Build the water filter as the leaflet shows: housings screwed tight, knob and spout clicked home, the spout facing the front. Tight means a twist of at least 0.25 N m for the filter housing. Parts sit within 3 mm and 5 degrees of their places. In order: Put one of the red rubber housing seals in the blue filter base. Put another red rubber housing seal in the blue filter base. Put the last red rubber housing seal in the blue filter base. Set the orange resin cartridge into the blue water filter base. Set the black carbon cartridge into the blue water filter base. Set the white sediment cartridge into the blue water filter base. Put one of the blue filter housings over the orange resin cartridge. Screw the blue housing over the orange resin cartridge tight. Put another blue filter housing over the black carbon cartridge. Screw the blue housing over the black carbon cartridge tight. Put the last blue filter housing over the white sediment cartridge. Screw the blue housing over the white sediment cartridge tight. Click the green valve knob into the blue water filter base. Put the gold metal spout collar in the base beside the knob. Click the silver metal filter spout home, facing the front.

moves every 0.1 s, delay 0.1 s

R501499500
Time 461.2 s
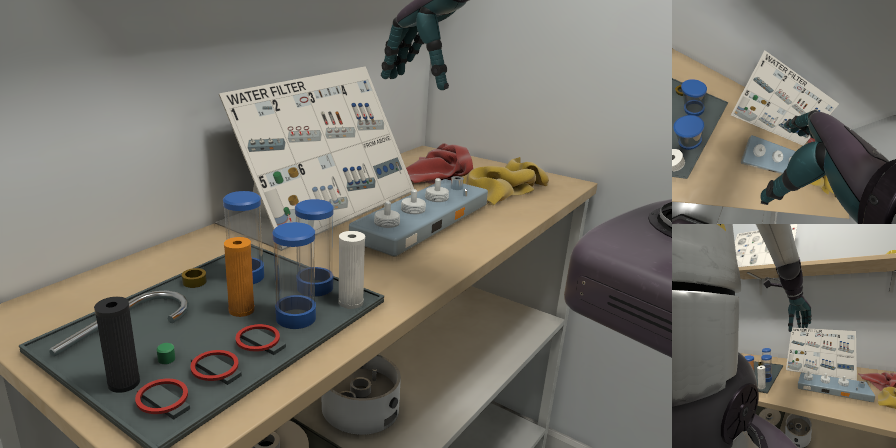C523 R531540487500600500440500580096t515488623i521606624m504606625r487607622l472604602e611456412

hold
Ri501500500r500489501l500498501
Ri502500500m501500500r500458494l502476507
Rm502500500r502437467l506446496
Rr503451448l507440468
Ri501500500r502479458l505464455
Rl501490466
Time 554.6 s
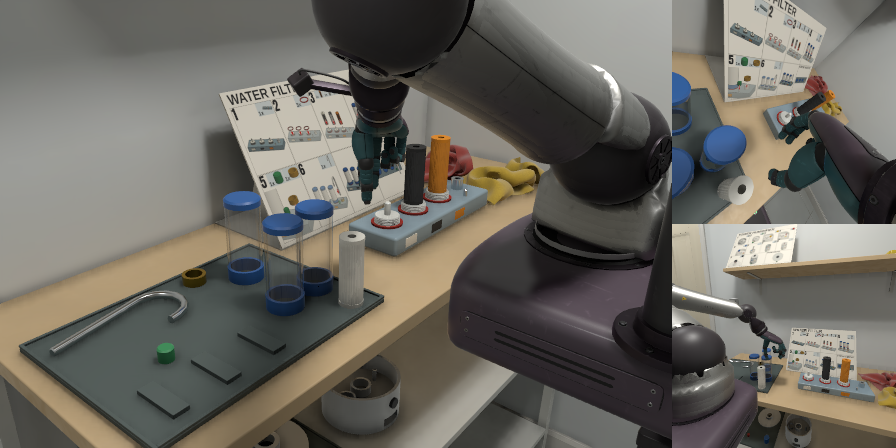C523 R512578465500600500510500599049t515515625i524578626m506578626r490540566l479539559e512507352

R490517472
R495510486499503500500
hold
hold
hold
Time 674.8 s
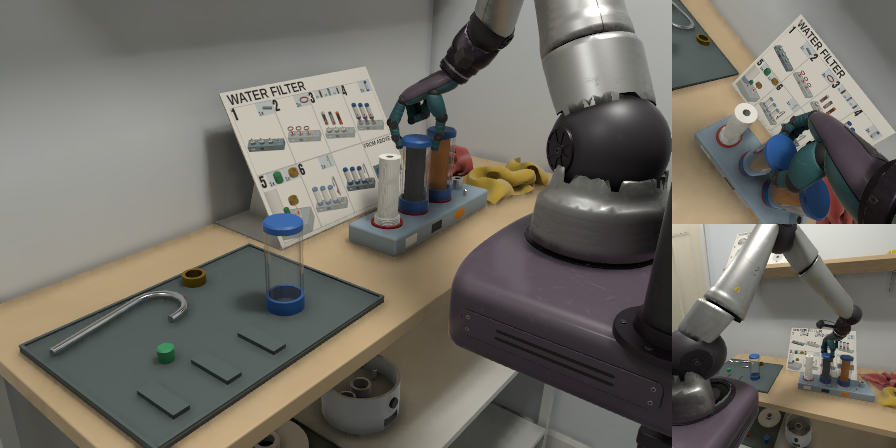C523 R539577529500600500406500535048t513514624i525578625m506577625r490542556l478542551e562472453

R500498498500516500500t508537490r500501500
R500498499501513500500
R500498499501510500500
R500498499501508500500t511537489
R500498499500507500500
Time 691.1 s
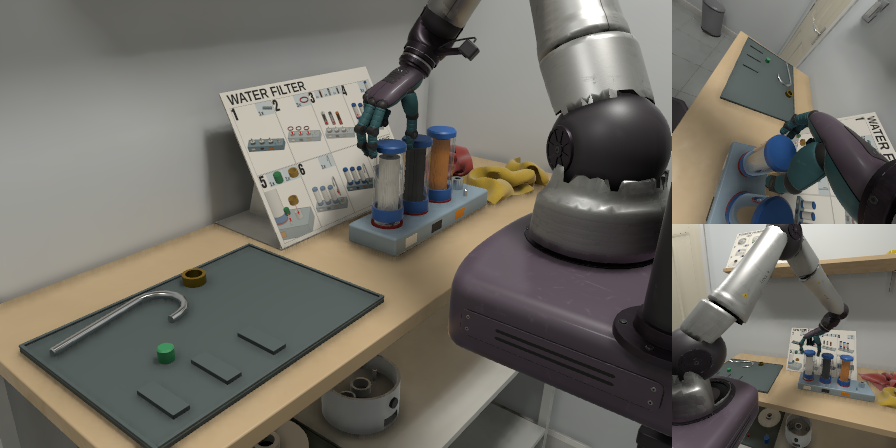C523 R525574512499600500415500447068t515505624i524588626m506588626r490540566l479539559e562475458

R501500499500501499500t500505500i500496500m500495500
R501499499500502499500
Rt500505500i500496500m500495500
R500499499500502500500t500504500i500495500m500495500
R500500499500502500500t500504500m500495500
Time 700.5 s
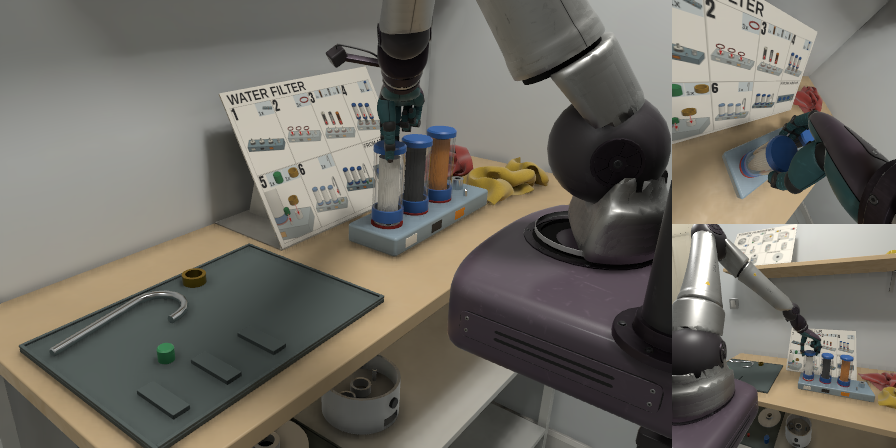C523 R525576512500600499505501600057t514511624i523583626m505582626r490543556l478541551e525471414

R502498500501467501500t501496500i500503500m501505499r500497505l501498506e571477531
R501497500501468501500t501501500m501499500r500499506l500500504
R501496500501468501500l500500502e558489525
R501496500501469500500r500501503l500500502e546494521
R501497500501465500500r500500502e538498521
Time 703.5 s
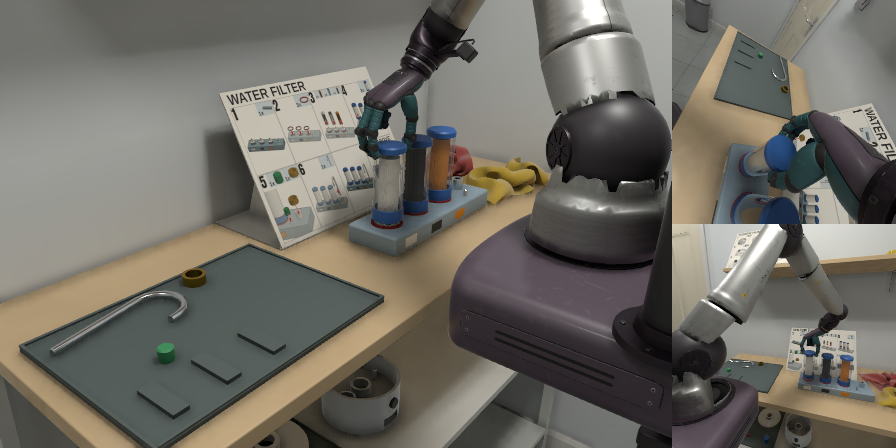C523 R525575512500600500409500459052t515512624i524579625m507579625r490540566l479539559e563475457

R501499499501566500500t503535491m499482495r500500497l501500497
R500498499501569500500t503537490i498481496m499480494r500500497
R501498499501570500500r500500497l500500498
R501498499501569500500i498482497m500481495r500500497l500500498
R501498499501566500500
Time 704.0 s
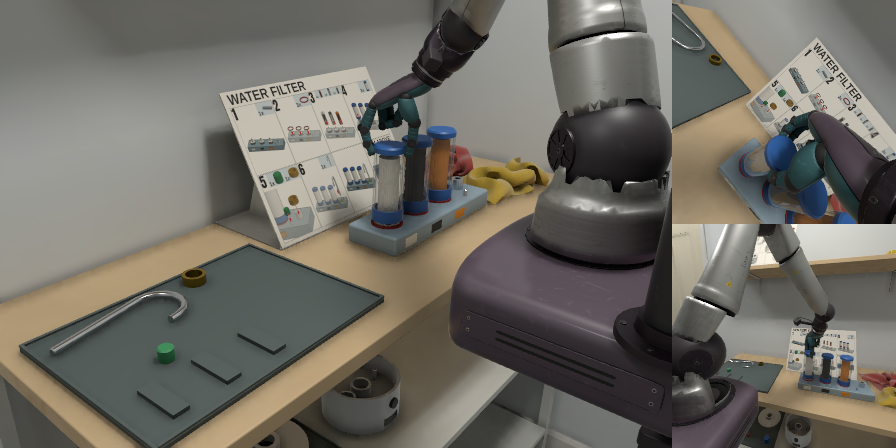C523 R525576512501600499410501544049t515513624i524577625m506577625r490540561l479539555e564465442

R501499499501557500500r500501497l500501498
R501499499501547500500
R500499499501538500500
R500499499501534500500m499481494r499501498l500501499
R500499499500533500500e442510472
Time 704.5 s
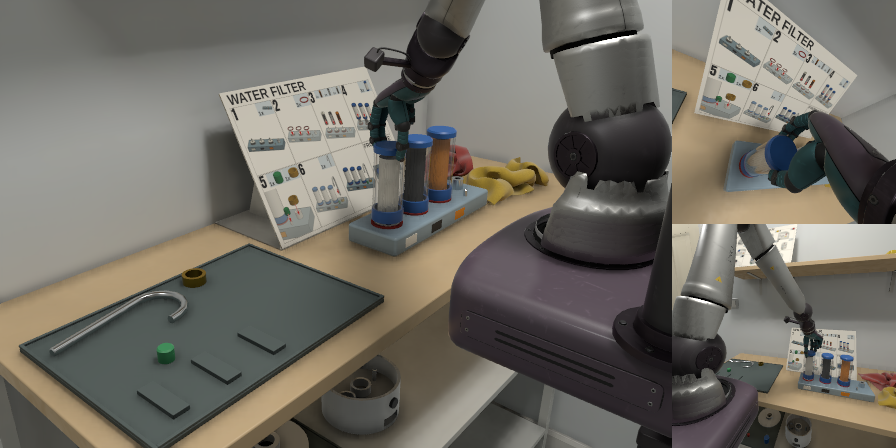C523 R525576512500600499460501592049t515514624i524578625m507578625r490541557l479540552e555462429

R500499499500533500500
R500499499500534500500r500502499l500501499e429523468
R500499499500534499500
R500498500501530499500
R500498500501520499500
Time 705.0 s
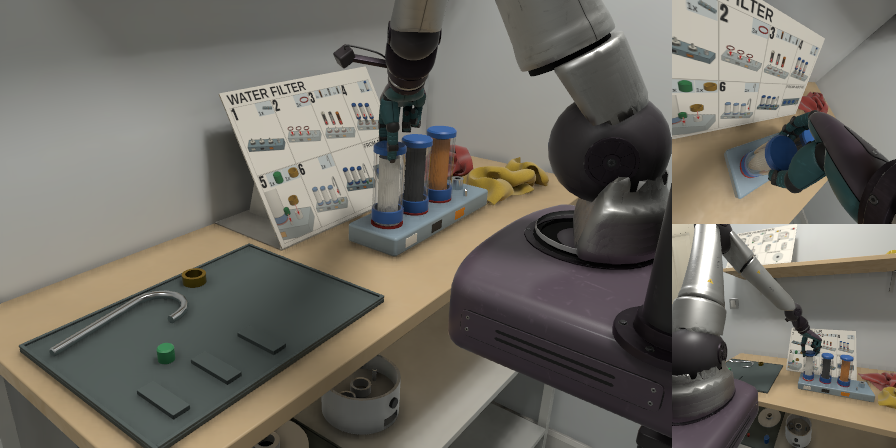C523 R525576512499600499504501600049t514514624i524578625m506578625r490543556l478542551e531467417

hold
R500498500500504499500
hold
hold
hold
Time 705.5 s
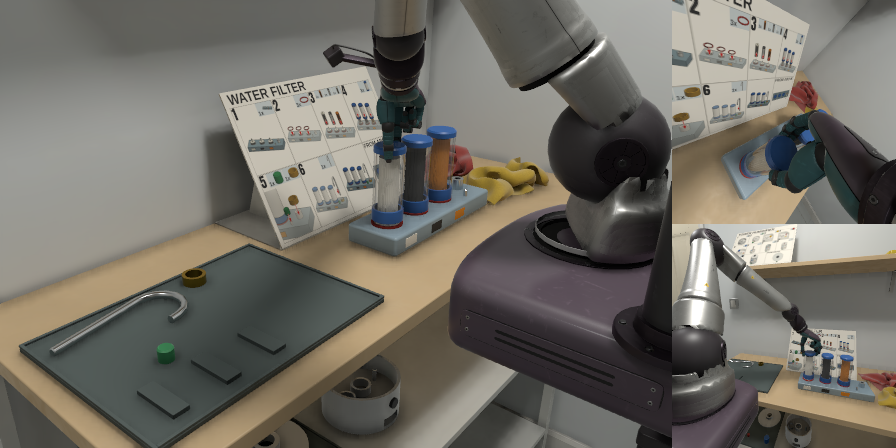C523 R525576512500600500517500599049t514514624i524578625m506578625r490543556l478542551e519474412

R501498500500499500500t502521496i499490498m500489497
R501499499500497500500t500502500i500499500m500499500
R501499499500489500500t500498500i500502500m500502500
R501499499500479500500t500497500i500504500m500504500
R501500499500472500500t501492500i500508500m500508500r500499502l500499501e563469528
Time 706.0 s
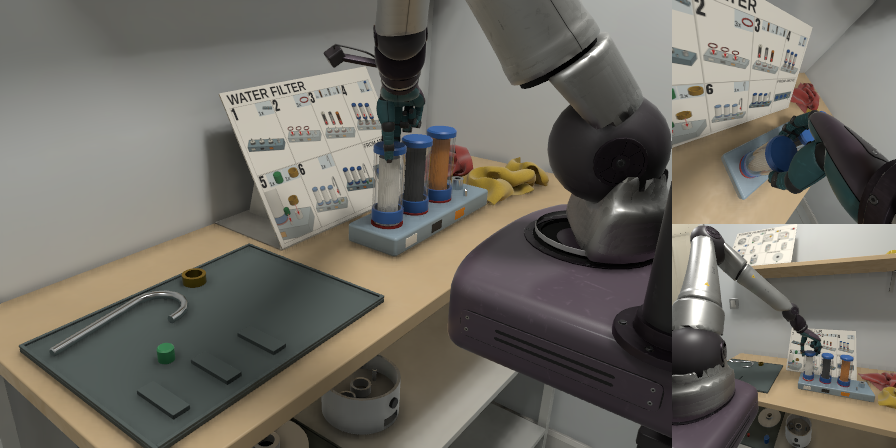C523 R525576512500600500512500599054t514511624i524580626m506581626r490543556l478542551e521473413

R502499500500468500500t501492500i500510500m500510500r500498504l500498504e571471531
R502498500500467500500t501495500i500505500m500505500r500497505l501497504e571477531
R501497500501468501500t501500500r500499506l501499505e567484529
R501496500501468501500i500499500m500498500
R501497500501469501500i500499500r500501503l500500503e548495522
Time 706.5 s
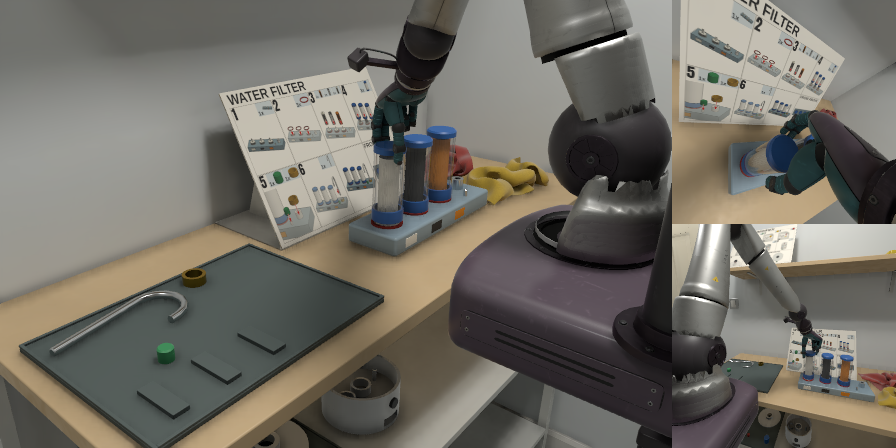C523 R525576512500600499470501596069t515505624i524589626m506589626r490541562l479539556e545463424

R501497500501465500500r500500502
R500498500500455501500r500500502l500500502
R500498500500445501500
R501498500500436501500r500499501e520513538
R501499500500431501500
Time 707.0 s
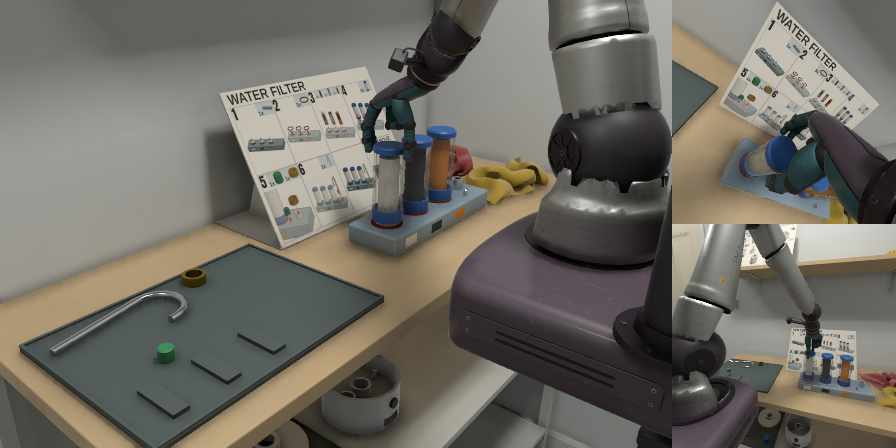C523 R525576512501600499424501565067t515505624i524588626m506588626r490541565l478539559e562462434

R501499499500429501500
R502500499500428501500
R503501498499428501500
R503501498499433500500
R504501499499452500500
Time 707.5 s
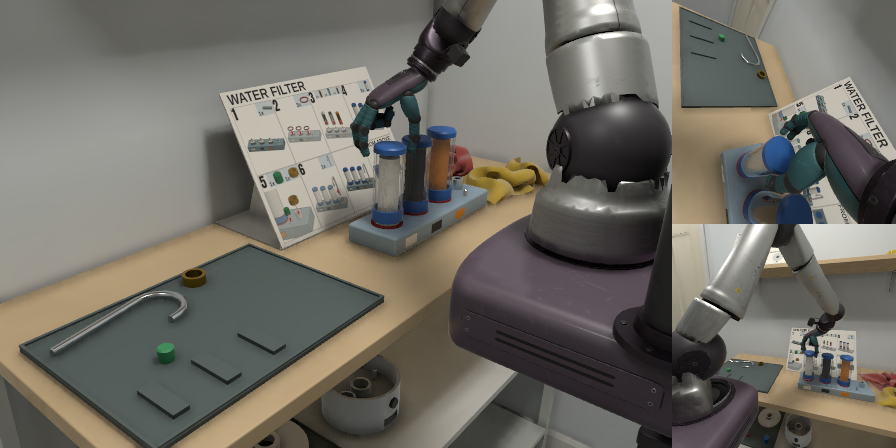C523 R524575513500600501403500477067t515505624i524588626m506588626r490540566l478539559e565470451

R503501499499472499500
hold
hold
hold
hold
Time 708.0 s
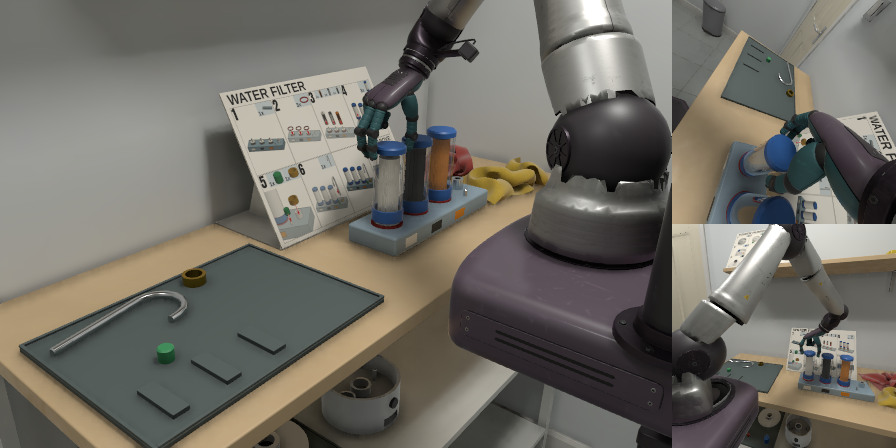C523 R525575512500600500415500447067t515505624i524588626m506588626r490540566l478539559e564476459

R500500499500501500500t500505500i500496500m501495499
R500499498500502500500
Rt500505500i500496500m500495500
R501499499500502500500t500505500i500495500m500495500
R501499499500502500500m500495500
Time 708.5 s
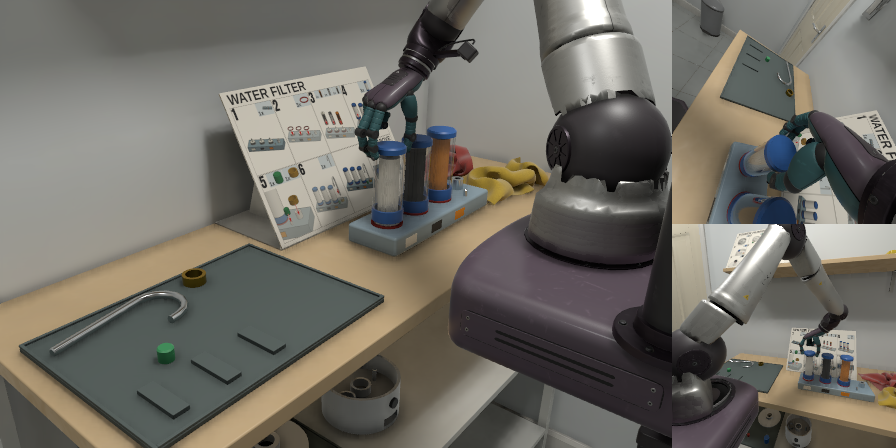C523 R525575512500600500415500448057t515511624i524583626m506582625r490540566l478539559e564476459

R501500499500502500500t500504500i500495500m500495500
R501500499500502500500t500505500i500497500m500497500
R501500499500506500500t501519497i499491499m500491498r500501498l501500498
R501500499500523500500t503532493i499485498m499485496r500500497
R500499499500542500500t503535491i498483497m499483495r500500497l501500497
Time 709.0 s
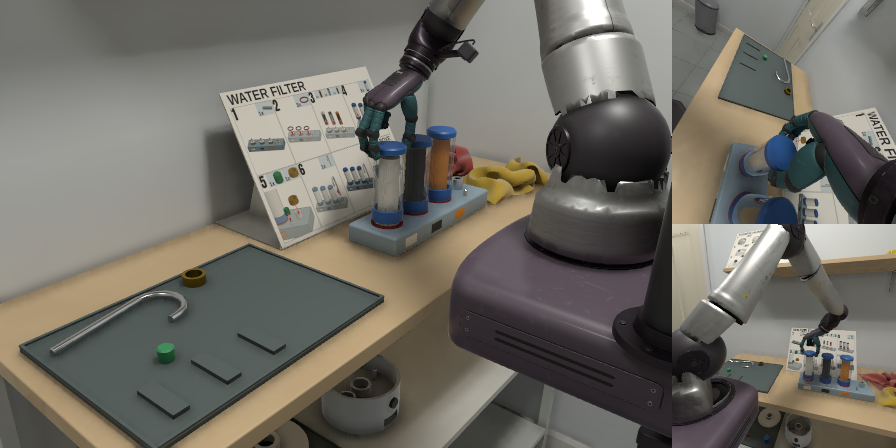C523 R525575512500600500413500452051t515514624i524580626m507580625r490540565l479539558e564476458

R500499499500558500500t503536490i498481496m499481494r500500497e500474462
R500499499500566500500t503537490i498481496m500481495r500500497l501500498
R500498499501570500500r500500497l500500498
R501498499501570500500i498482497m500483495r500500497l500500498
R501498499501569500500
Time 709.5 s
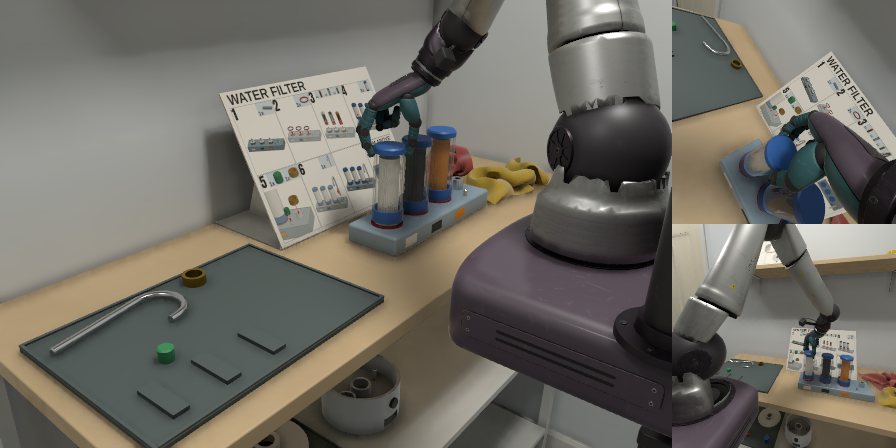C523 R525576512501600499404501527049t515514624i524578625m506577625r490540560l479540555e565467446

R501498499501566500500t504538489i498483497r500501497l500501498
R501499499501557500500
R500499499501547500500
R500499499501538500500r499501499l500501499
R500499499501533500500
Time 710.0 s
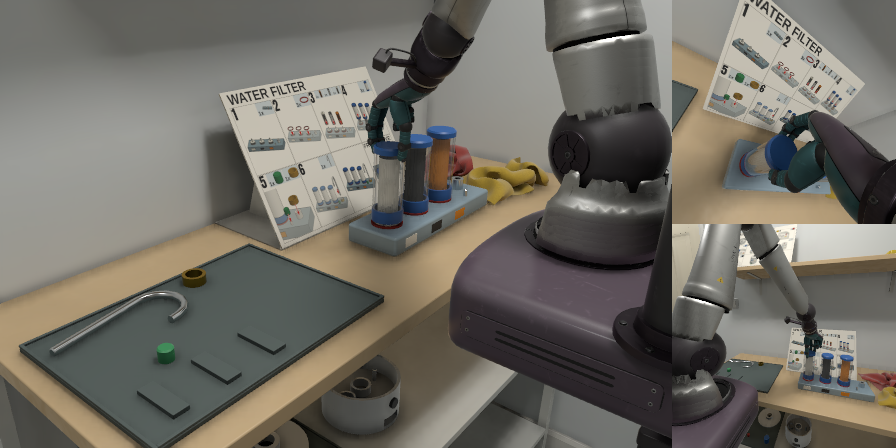C523 R525576512500600499451501587048t515515624i524578625m506578625r490541557l479541552e558462431

R500499499501532500500e444509473
R499499499501532500500m500482495r500502499l500501499
R499499499501533499500e429522467
R500499500500534499500
R499498500500531499500
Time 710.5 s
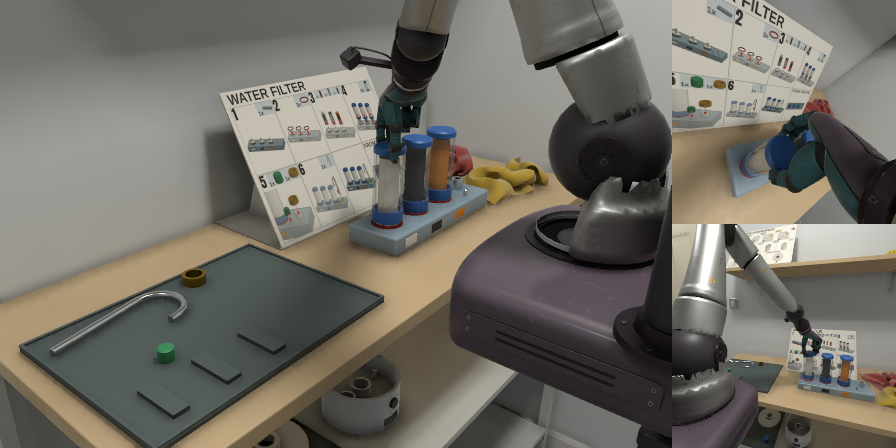C523 R525576512499600499493501600048t514515624i524578625m506578625r490543556l478542551e537465420

R499498500501522499500
hold
R500498500t506537490i497482497
hold
hold
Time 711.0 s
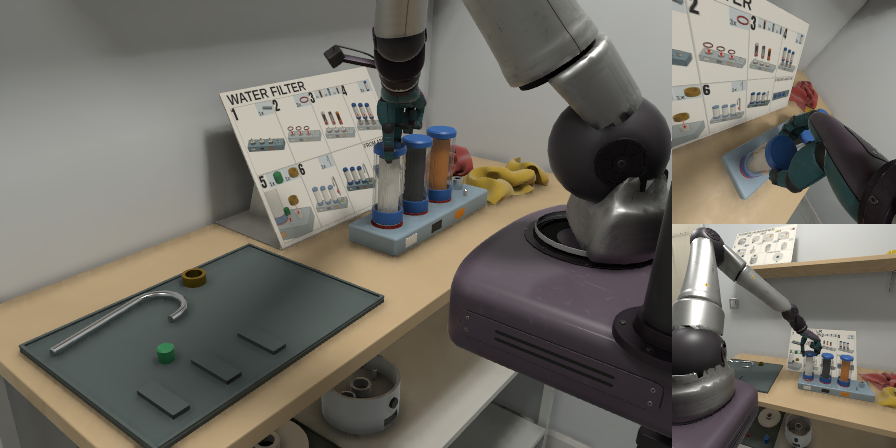C523 R525576512499600500517500598049t514515624i524579625m506578625r490543556l478542551e520474412

hold
R500498500500499499500t503523495i499488498m500489497
R500499500500497499500t500504500i500498500m500498500
R500499500500488500500t500498500i500502500m500502500
R500499500500479500500t500497500i500504500m500504500
R500500500499472500500t501492500i500507500m500507500r500499501l500499501e562469528
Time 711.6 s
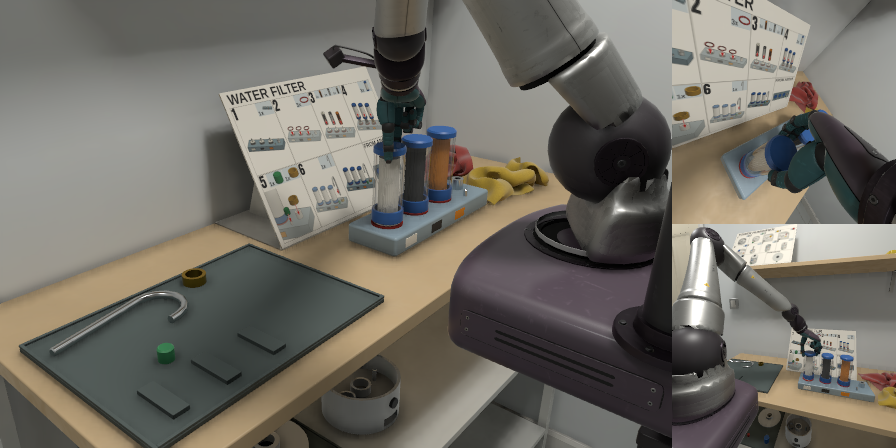C523 R525576512500600500515500599052t514513624i524580626m506580626r490543556l478542551e521473413

R501499500500468500500t500490500i500509500m501511500r500499502l501498504e568472530
R501498500500468500500t500494500i500504500m500505500r500498506l500499503
R501497500501468501500t500499500r500499504l501498505e567483528
R501497500501469501500t500502500r500499507l500500503
R501497500501469501500r500499505l500500503e550494522
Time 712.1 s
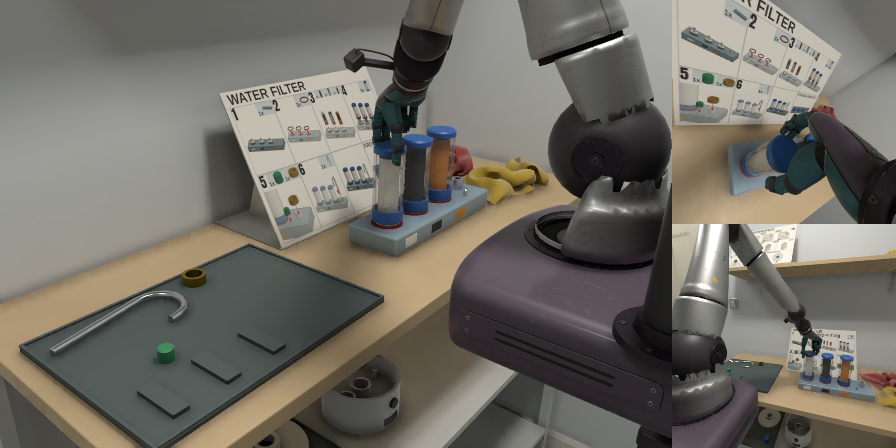C523 R525576512500600499475501597070t515504624i524588626m506589626r490541561l478540555e545463424

R501497500501468500500r500499503l500500502
R501497499500458500500r500500501
R500498500500447500500
R501498500500437501500l501500501
R501499500500432502500
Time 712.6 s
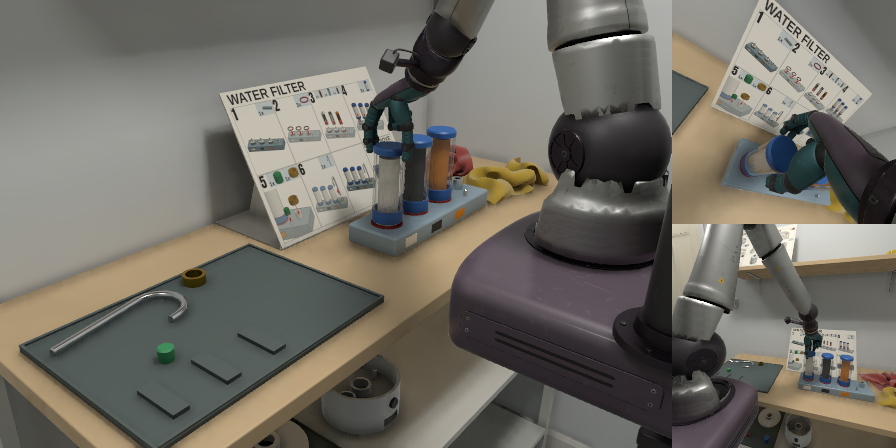C523 R525576512501600499432502574068t515505624i524588626m506589626r490540566l478540558e561462434

R502499500500429502500
R502500499500428501500l500499501e504526549
R503500499500428501500
R503501498499431500500
R503501498499448500500
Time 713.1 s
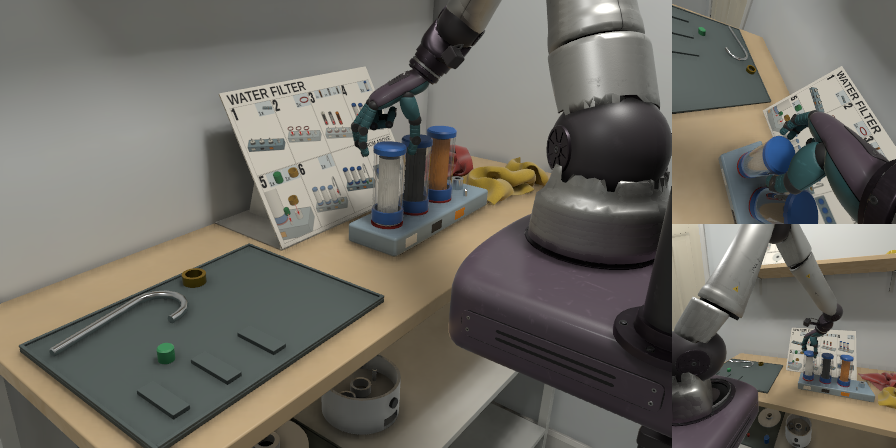C523 R524575513500600501400500490068t515505624i524588626m506589626r490540566l479539560e566470450

R503501499499468499500
R502501498499486499500
hold
R501500498
hold
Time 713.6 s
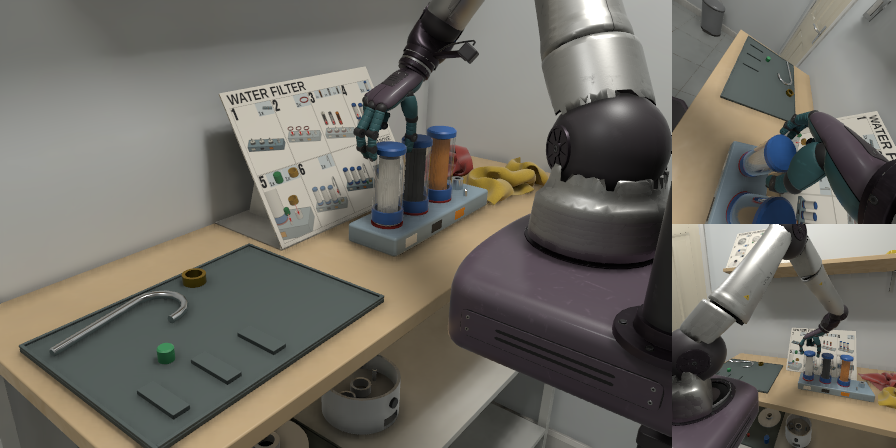C523 R525576512500600500415500447068t515505624i524588626m506589626r490540566l479539560e565476459

Rt500504500i500496500m500495500
R501499499500501500500
Rt500504500i500495500m500495500
R501499499500502500500t500504500i500495500m500495500
R500500499500502500500t500504500i500495500m500495500
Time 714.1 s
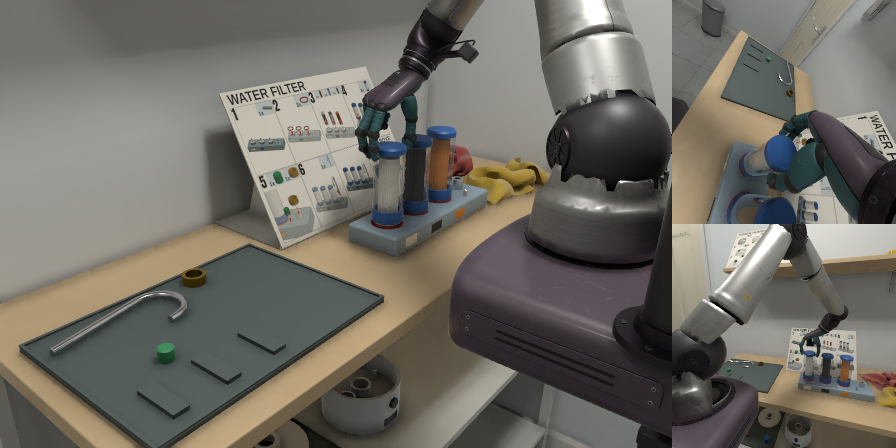C523 R525576512500600500415500447058t515510625i524583626m506583626r490540566l479539560e565476459

R500500499500502500500t500504500i500495500m500495500
R500500499500502500500t500499500i499500500m500499500
R501499500500502500500t501512499i499495499m500494498r500500499l500500499
R501499500500505500500t502526495i499488498m500488496r500500497l501500497
R501499500500521500500t503537491i499482497m500483495
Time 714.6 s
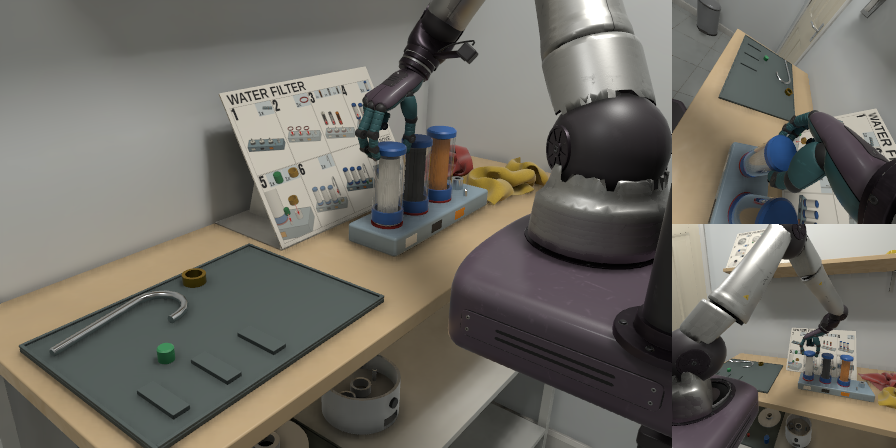C523 R525576512500600500414500449052t515513624i524579625m506579625r490540565l478539559e565476459

R500499499500541500500t503535491i498483497r500500497l501501497
R500498498501557500500t503536490i498480496m499481495r500500497l501501497
R500498498501566500500
R500498499501569500500r500500497l500500498
R501498499500570500500
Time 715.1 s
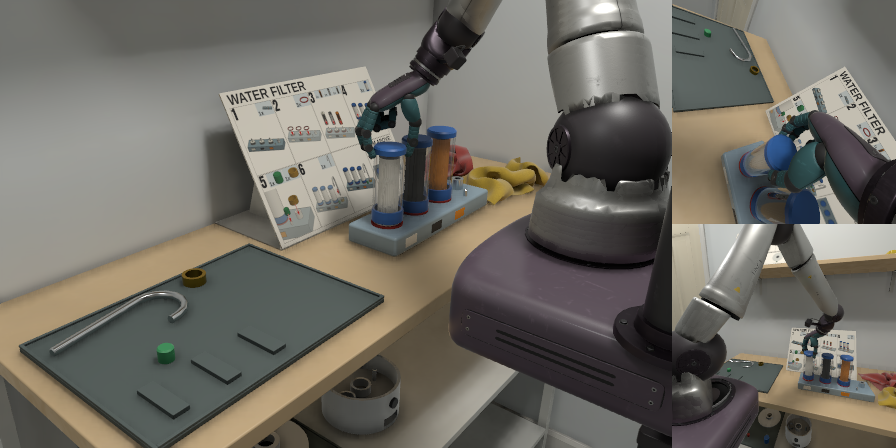C523 R525576512500600500400500506049t515514624i524578625m506577625r490540561l479540555e566469450

R501498499500569500500t503537490i498482497m500483495r500501497l500500498
R501498498501567500500
R501498498501558500500
R500499498501547500500r499501499l500501499
R500499499501537500500
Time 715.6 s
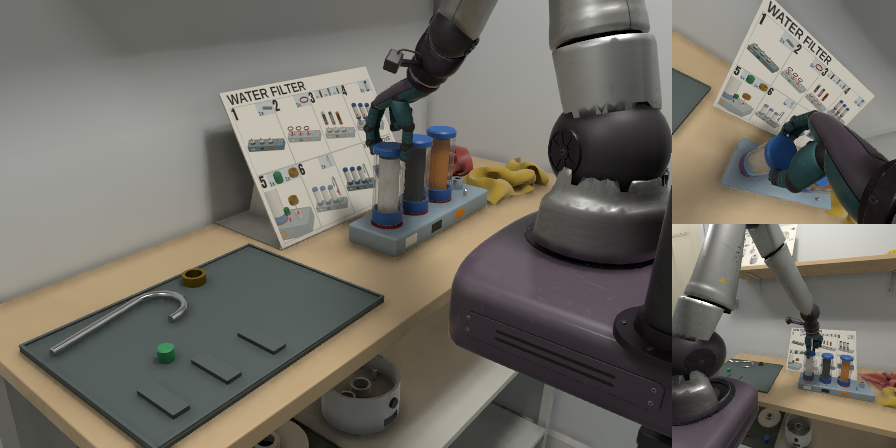C523 R525576512500600499441501581049t514514624i525578625m506577625r490541557l479540552e562462434

R500499499501532500500e455503475
R500499499501530500500t505537490r500501499l500501499
R500499499500531500500e437513471
R499499499500532499500e430520468
R499499499500533499500
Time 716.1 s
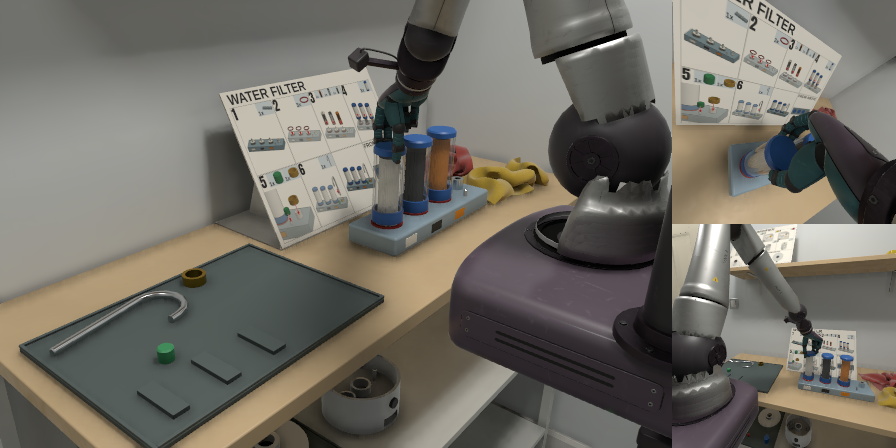C523 R525576512499600499482501598048t514514624i525578625m506577625r490542556l478542551e545463424

R499499499501533499500
R499498499501525499500
hold
hold
R500498500500502499500
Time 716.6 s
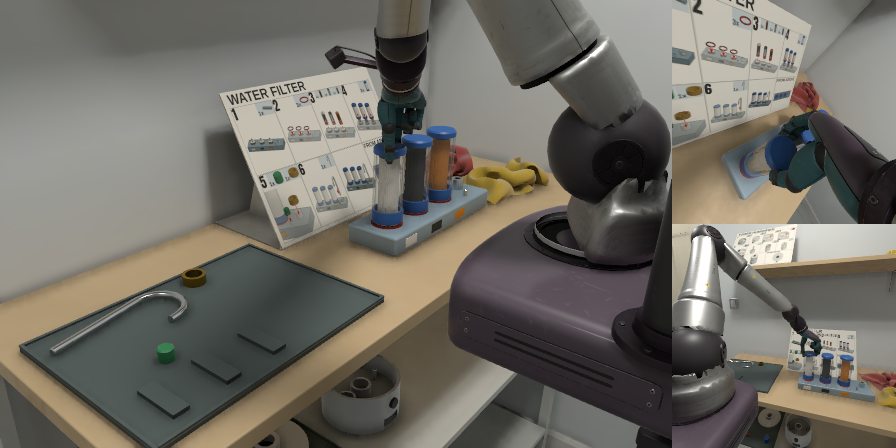C523 R525576512499600500516500599049t513514624i525578625m506578625r490542556l478542551e522473413

hold
hold
Rt505530493i498485497m500485496r500501500
R500499500500497500500t502512499i499494500m500494499
R500499499500489500500t500499500i500501500m500501500r500499500
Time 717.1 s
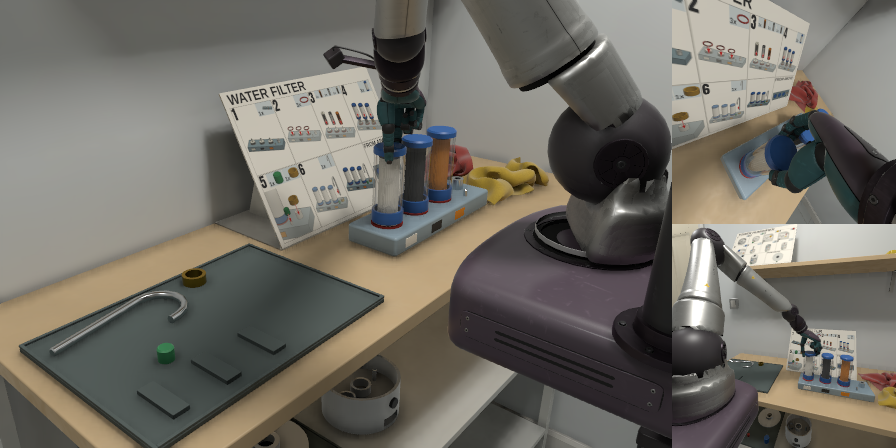C523 R525576512500600500517500599049t514514624i524578625m506578625r490543556l478542551e520474412

R500499499499479500500t500497500i500503500m500503500r500499500
R500500499499472500500t500496500i500504500m500505500
R500499500500469500500t501490500i500510500m500510500r500499502l500499501e567472531
R501498500501469500500t501493500i500508500r500499506l501498505
R501497500501469500500t501497500i499503500m501504500r500500505l500499504e564484527
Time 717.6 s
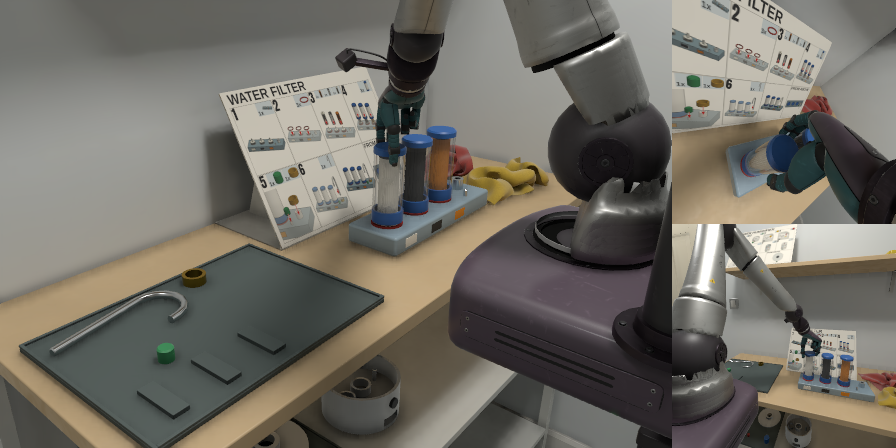C523 R525577512500600499488501599066t514506625i524587626m506587626r490541557l478541552e535466420

R501497500501470500500r500499503l500499503
R501497500501470500500t500501500r500500502l500500502e550494522
R501497500501470501500t500501500r500500502
R501497500500463501500r500500502l501500502e537501522
R500497500500453501500r500500502
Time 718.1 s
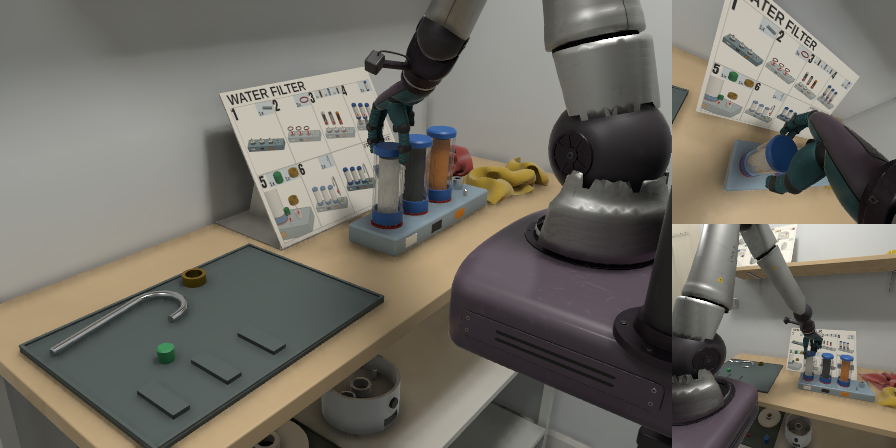C523 R525577512501600499451501587068t515505624i523588626m507589626r490541563l478540557e557462430

R500498500500442501500r500500502l500500502
R500499500500435501500r500500502
R501499500500430501500
R502500499500429501500l501499501
R503500499500428501500
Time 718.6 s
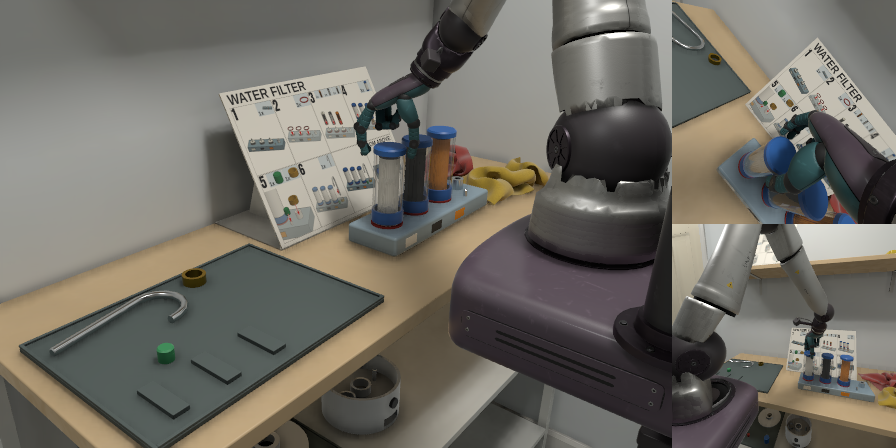C523 R524576512501600500404501526068t515505624i523588626m507589626r490541566l478540559e567465442

R503501498499428500500e498532548
R504501499499440500500
R503501499499460499500
hold
R502500498
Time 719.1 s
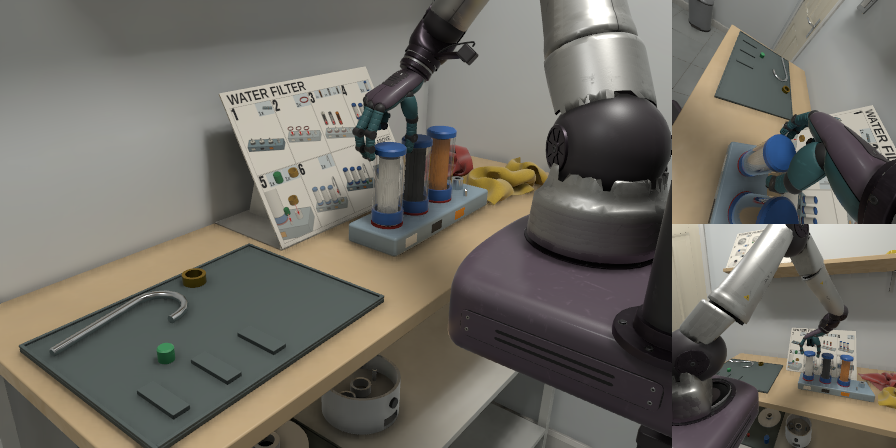C523 R525576513499600501413500450068t515505624i523588626m507589626r490541566l479539560e568475458

hold
hold
hold
Rt500504500i500496500m500495500
R500500499500501500500
R500499499500502500500t500504500i500496500m500495500
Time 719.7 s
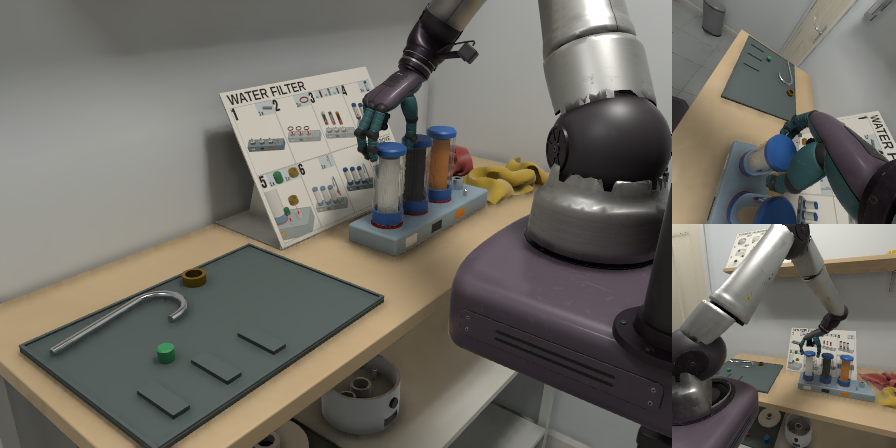C523 R525576512500600500415500447064t515507625i523586626m507586626r490541566l479539560e567476459

Rt500504500i500496500m500495500
R501499499500502500500t500504500i500496500m500494500
R501499499500502500500t500504500i500496500m500494500
R501500499500503500500t500499500i500495500m500499500
R501500499500506500500t501506500i500497500m500496499
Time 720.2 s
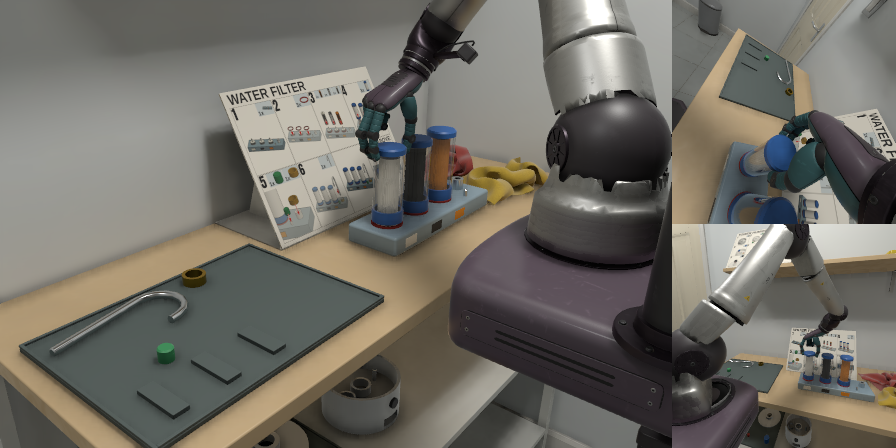C523 R525576512500600500414500449054t515511625i523580626m507580626r490541566l479539560e567476459

R501500499500523500500t502520497i499492499m499490497r500500498l500501498
R501499499500542500500t503533493i499485497m499483495r500500497l500500497
R501499499500558500500t503535491i499483497m499482495l501500497
R500498498500566501500t503536490i498481496m500480494r500500497l501500497
R500498498501569500500t503537490r500500497
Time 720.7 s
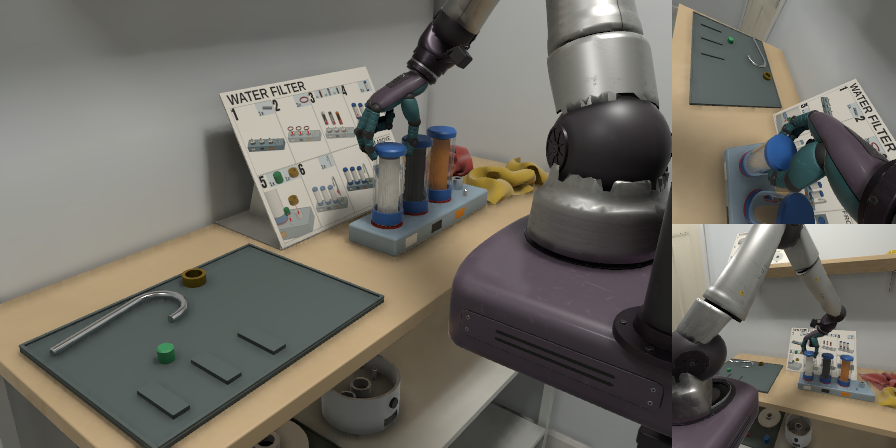C523 R525576512500600499401500490049t515514624i524578625m506578625r490540563l479539557e568472453

R500498498501570500500l500500498
R500498498501566500500r500500497l500500498
R501498498501562500500
R501498498501554500500r500501497l500501498
R500498499501545500500
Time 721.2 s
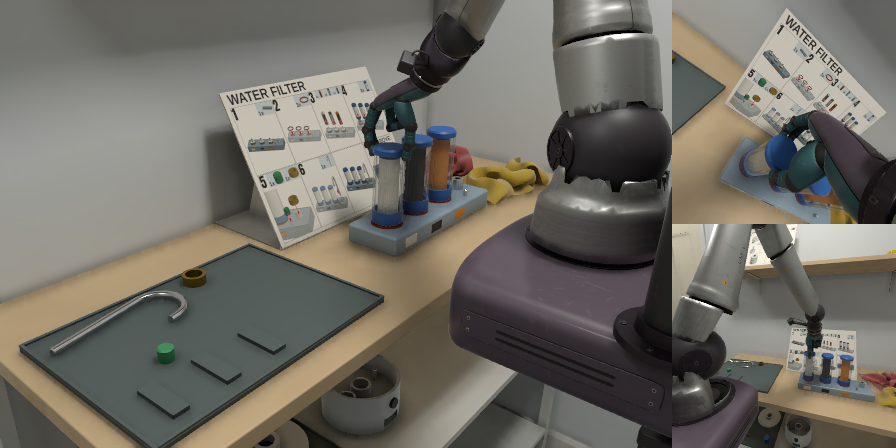C523 R525577512500600499429501571049t514514624i524578625m506578625r491540559l479539553e565463437

R500499499501537500500
R500499499501532500500r499501499l500501499
R499499499500530500500e448505475
R499499499500530500500
R499499499500531500500t505537490r500501499l500501499e434517470
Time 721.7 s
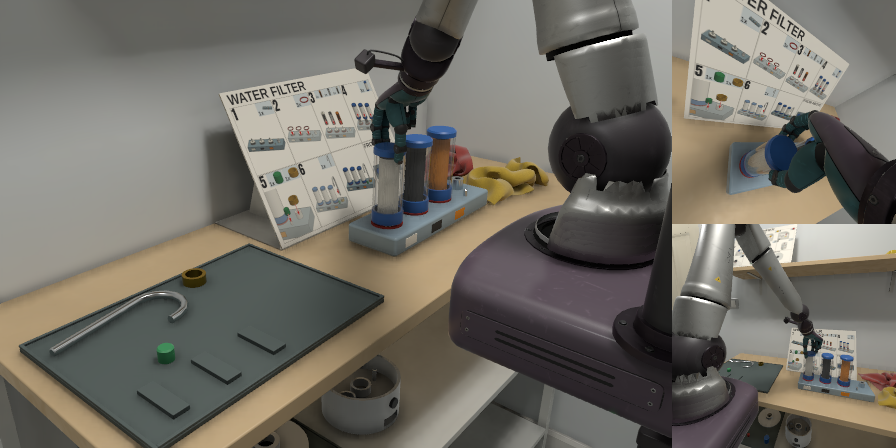C523 R525577512500600499471501596048t514514624i524578625m506578625r490542557l478541551e551462427

R499499499501532499500e429523467
R499499499501533499500
R499498499501528499500
hold
R499498500500509499500
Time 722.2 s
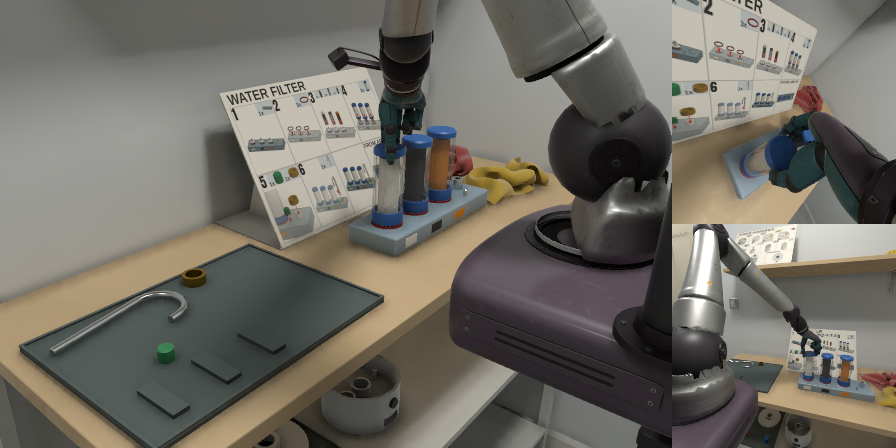C523 R525577512499600500512500599048t514514624i524578625m506578625r490543556l478542551e526470416

hold
hold
hold
hold
R500498499500499500500t503519497i499491499m500490498
R500498499500497500500t500501500i500499500m500499500
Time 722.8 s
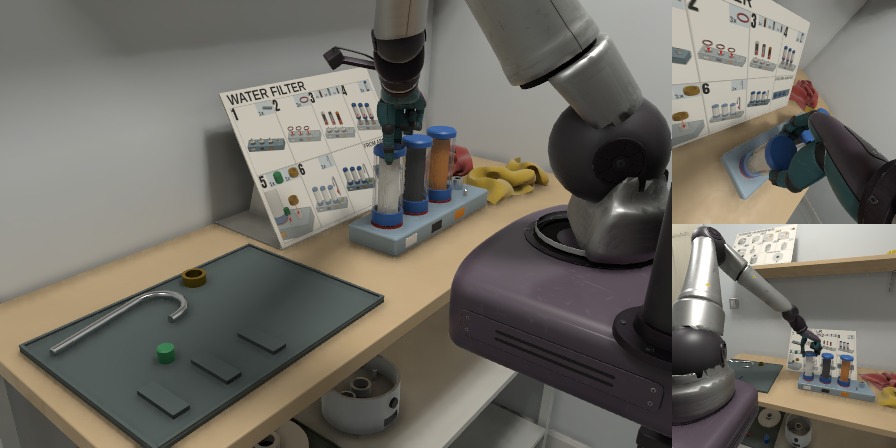C523 R525577512500600500517500598048t514514624i524578625m506578625r490543556l478542551e521473413

R500499499500489500500t500498500i500502500m500502500
R500499499500480500500t500496500i500504500m500504500
R500500500500473500500t501490500i500510500m500509500r500499502l500499501
R501499500500469500500t501492500i500510500m501510500r500497503l501497503e566474529
R501498500500469500500t501496500i500504500m500505500r500498506l500499504
